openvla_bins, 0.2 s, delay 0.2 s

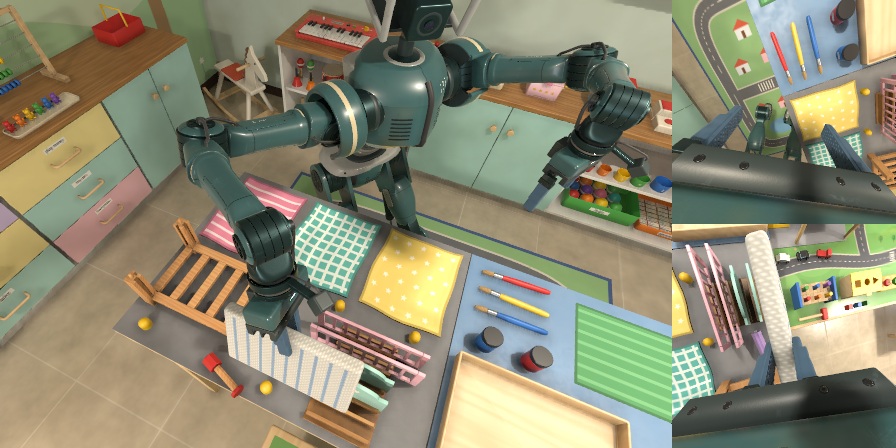R -75 189 558, 9 83 56, -38 54 -75, 23. L 446 -65 718, -4 59 81, -84 43 -35, 110. Base. Camera 846, 4 -59 -81

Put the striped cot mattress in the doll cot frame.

105 108 142 111 122 131 0 128 128 128 128 128 128 255 128 128 128
